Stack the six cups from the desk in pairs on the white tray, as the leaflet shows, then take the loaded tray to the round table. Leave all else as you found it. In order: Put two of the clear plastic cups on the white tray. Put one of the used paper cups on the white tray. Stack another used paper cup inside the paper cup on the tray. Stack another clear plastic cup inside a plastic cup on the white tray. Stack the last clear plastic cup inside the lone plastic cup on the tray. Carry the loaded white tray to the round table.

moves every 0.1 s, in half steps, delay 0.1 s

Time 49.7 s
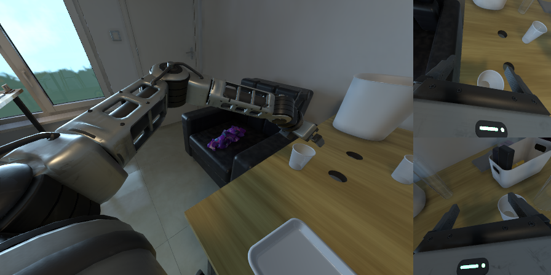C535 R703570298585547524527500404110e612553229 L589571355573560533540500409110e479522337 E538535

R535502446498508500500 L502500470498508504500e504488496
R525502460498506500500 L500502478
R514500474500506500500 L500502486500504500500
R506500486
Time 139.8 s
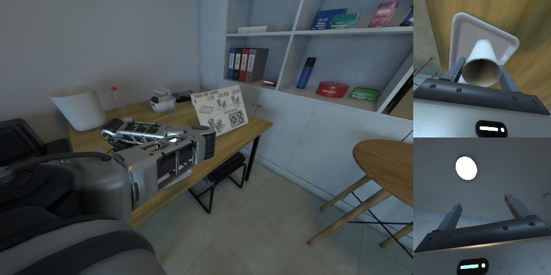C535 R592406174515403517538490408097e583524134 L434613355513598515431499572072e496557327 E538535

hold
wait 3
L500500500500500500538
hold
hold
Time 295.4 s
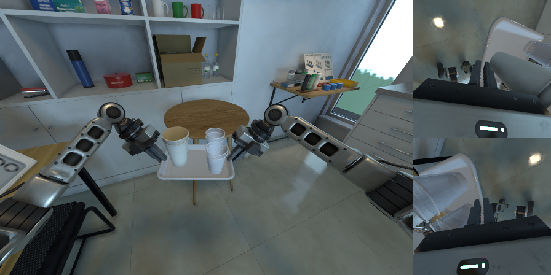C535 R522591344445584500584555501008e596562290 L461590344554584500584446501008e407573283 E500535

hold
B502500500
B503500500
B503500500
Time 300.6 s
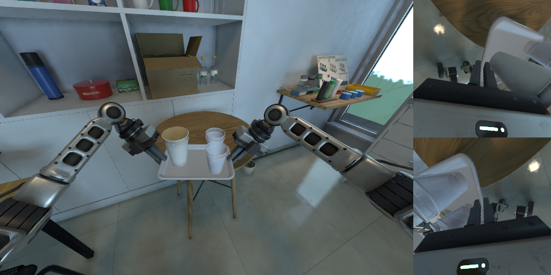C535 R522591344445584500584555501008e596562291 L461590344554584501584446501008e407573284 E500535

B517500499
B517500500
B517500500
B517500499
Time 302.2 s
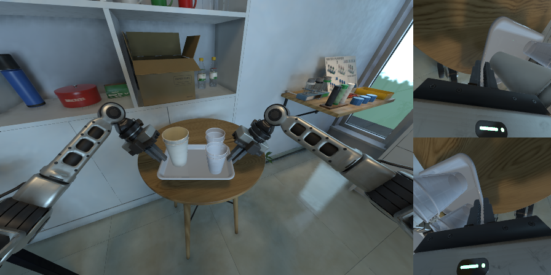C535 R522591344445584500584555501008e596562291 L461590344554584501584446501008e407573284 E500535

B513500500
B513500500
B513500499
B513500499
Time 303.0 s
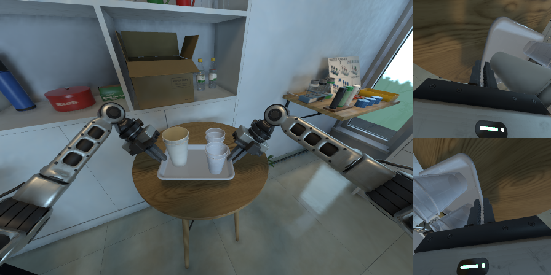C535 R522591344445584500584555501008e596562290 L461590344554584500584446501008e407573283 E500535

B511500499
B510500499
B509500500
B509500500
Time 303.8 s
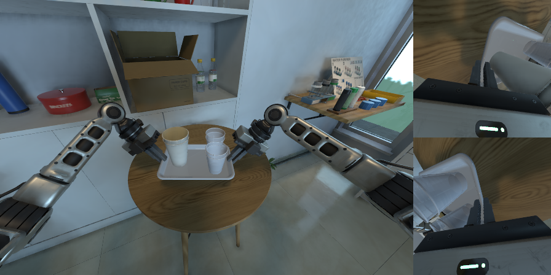C535 R522591344445584500584555501008e596562290 L461590344554584501584446501008e407573283 E500535

B507500500
B507500500
B506500500
B505500500
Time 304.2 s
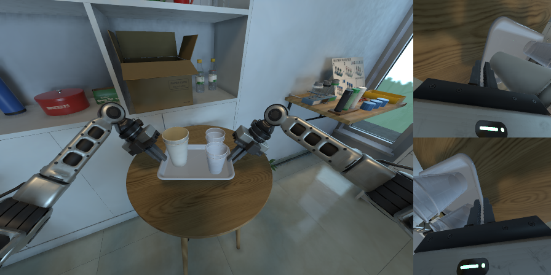C535 R522591344445584500584555501008e596562290 L461590344554584500584446501008e407573283 E500535

B504500500
B504500500
B504500499
B504500499
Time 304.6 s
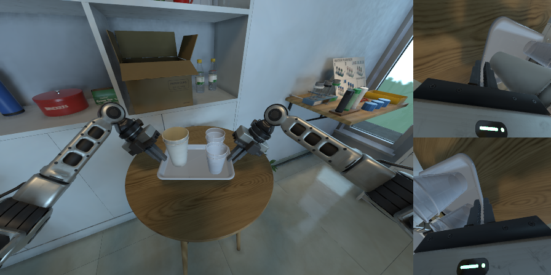C535 R522591344445584500584555501008e596562290 L461590344554584501584446501008e407573283 E500535

hold
B502500500
hold
hold
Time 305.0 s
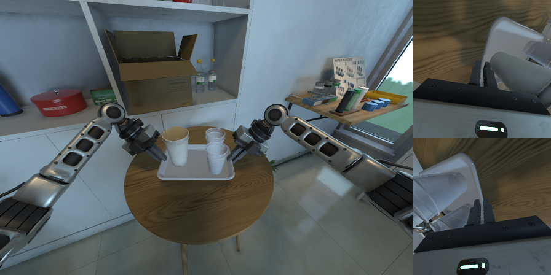C535 R522591344445584500584555501008e596562290 L461590344554584501584446501008e407573283 E500535

hold
hold
hold
R500500502
R500502504 L500502502
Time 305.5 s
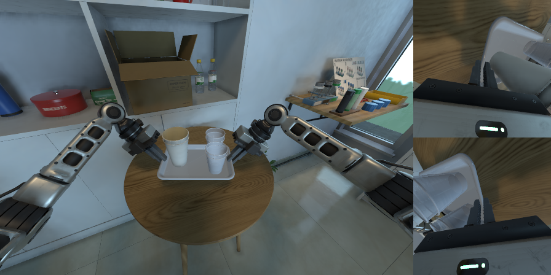C535 R522591344445584500584555501008e596562290 L461590344554584501584446501008e407573283 E500535

R500504506 L500504506
R500506508 L500506510
R500508512 L500508512
R500512514 L500512514
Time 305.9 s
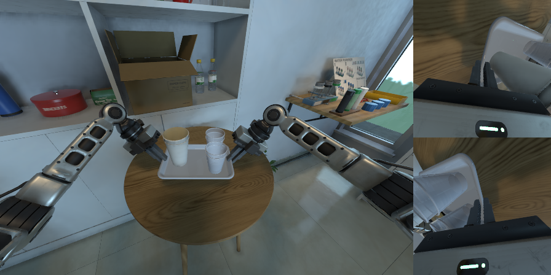C535 R522592346445584500584555501008e595563291 L461591346554584500584446501008e407573284 E500535

R500514516 L500516516
R500516516 L500516516
R500518518 L500518516
R502520518 L498520518
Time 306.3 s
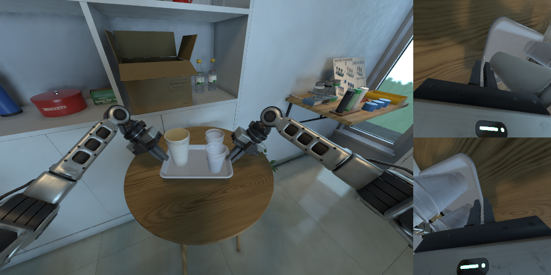C535 R522596350445584500584555501008e592563292 L461595349554584500584446501008e409573285 E500535

R502520518 L498522516
R502520516 L500520514
R500520512 L500518512
R500518510 L500518512
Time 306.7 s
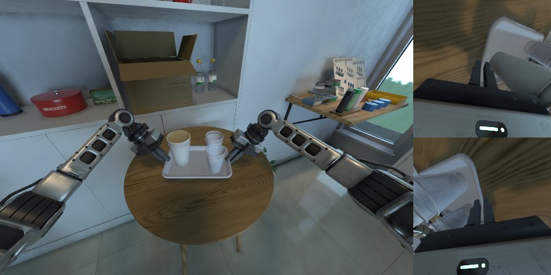C535 R522600353445583500583555501008e590564293 L461600353554584501584446501008e411573286 E500535

R500516508 L500516510
R500516506 L500514508
R500514506 L500512504
R500510504 L500510504
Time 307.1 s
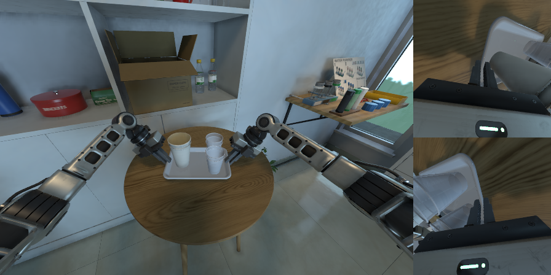C535 R522604355445583500583555501008e588566293 L461603354554584500584446501008e413574287 E500535

R500508502 L500508504
R500504502 L500506502
R500502502
R500500500
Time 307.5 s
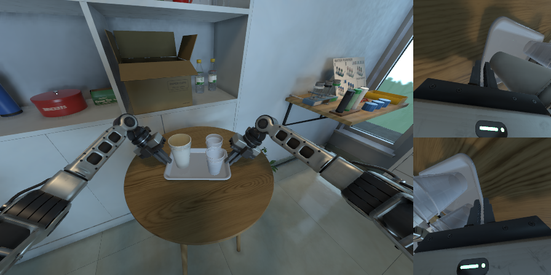C535 R522605355445584500584555501008e588566293 L461604355554584501584446501008e413574287 E500535

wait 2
R500500500
R500502500 L500500502
R500504500 L500502502
R500504500 L500502500
R500504500 L500502500
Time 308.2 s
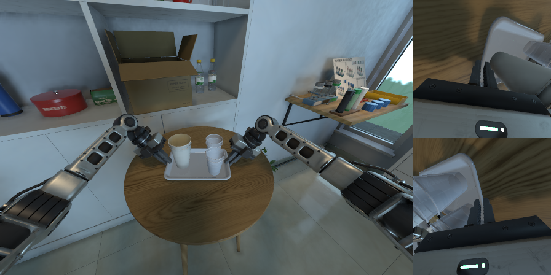C535 R522606355445584500584555501008e588566293 L461605355554584500584446501008e413574287 E500535

R500504500 L500502500
R500504500 L500504500
R500504500 L500504500
R500504500 L500504500
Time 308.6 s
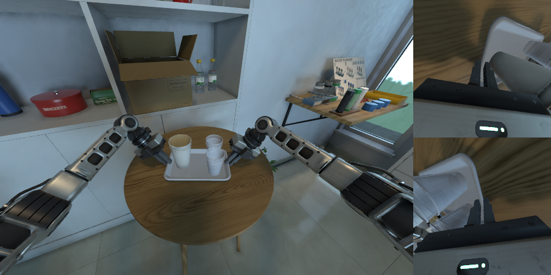C535 R522606355445584500584555501008e588566293 L461606355554584500584446501008e413574287 E500535

R500504500 L500504500
L500504500
R502502500
R502502500 L500502500
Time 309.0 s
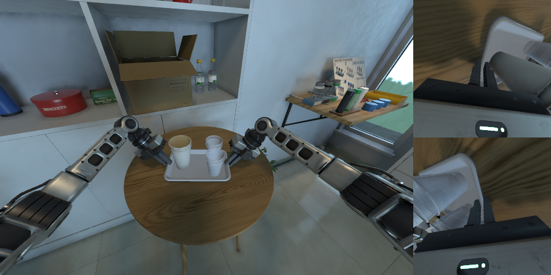C535 R522607355445584500584555501008e588567293 L461606355554584500584446501008e413575286 E500535

R500502500 L500502500
R500502500 L500502500
R500504500 L500504500
R500506500
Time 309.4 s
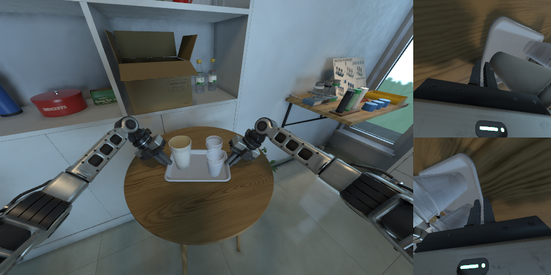C535 R522607356445584500584555501008e588567293 L461607355554584501584446501008e414575286 E500535

R500500500 L500498500
L500498500
hold
hold
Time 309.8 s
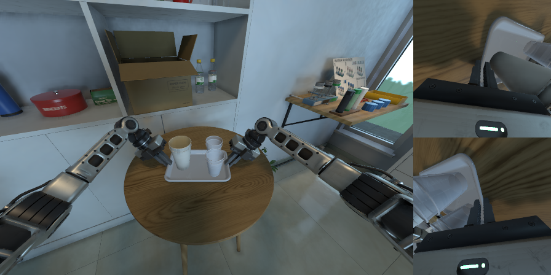C535 R522607356445584500584555501008e588567293 L461607355554584501584446501008e413575286 E500535

hold
hold
R500500500500500500510 L500500500500500500514
L500500500500500500510
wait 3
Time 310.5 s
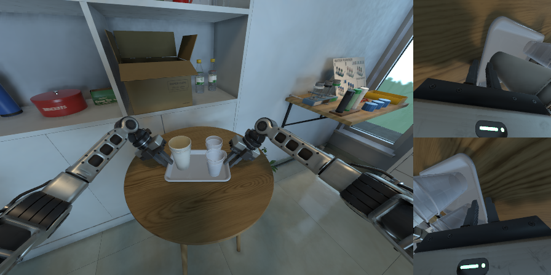C535 R522607356445584500584555501018e588567293 L461607355554584501584446501018e413575286 E500535

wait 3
R500498500 L498498500
R502496500 L498494500
R506492500 L496490500
R506490500 L494488500
R506486500 L492486500
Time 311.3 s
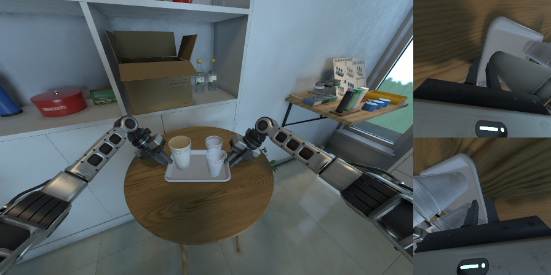C535 R523606356445584500584555501018e588566293 L461605355554584501584446501018e413574287 E500535

R508482500 L490484500
R512480500 L488480500
R516478500 L484478500
R520476500 L480476498
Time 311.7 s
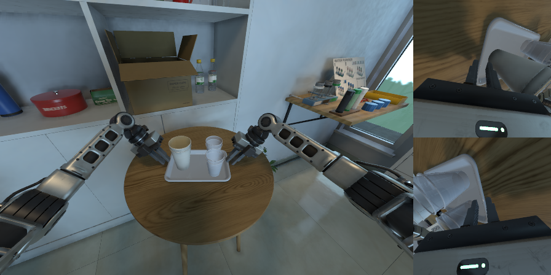C535 R525602355445584500584555501018e590565293 L458601355554584501584446501018e411572287 E500535

R524474500 L476474500
R532470500 L468470502
R540468501500500500509 L460466501500500500509
R546466499 L454466499
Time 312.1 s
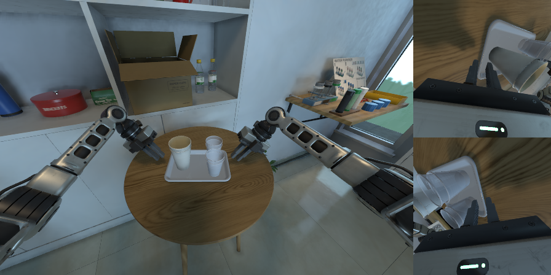C535 R532596356445584500584555501018e594562292 L452595355554584501584446501018e408569287 E500535

R552466495500500500536 L446468493500500500533
R564464485 L438470479e460478481
R572464473500500500533 L432468467500500500532e446474469
R571472459 L431472455
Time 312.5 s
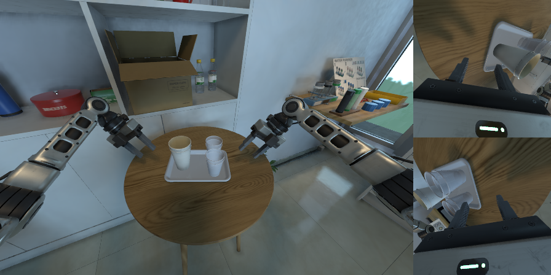C535 R545588353445584501584555501077e603558287 L439588352554584501584446501074e399564283 E500535

R563478447498500500512 L433478449498500500521
R547484437 L443482443e445484445
R533490430500498500508 L455486437
R527492428e549484439 L467490432e451486433
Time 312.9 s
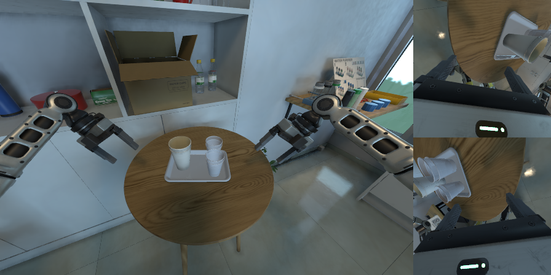C535 R557583340445584501584555501110e615557274 L425583340554584501584446501110e387561271 E500535

R525492430498500500500 L477494430
R523494436 L483496432
R519496446 L489498442
R513500458 L495498456
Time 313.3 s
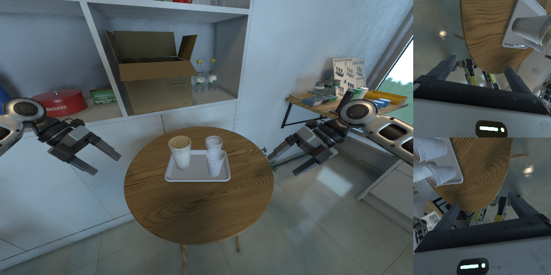C535 R562582326445584500584555501110e623552261 L420582326554584501584446501110e379558256 E500535

R508502470 L498498468
R506502484 L498500482
hold
hold
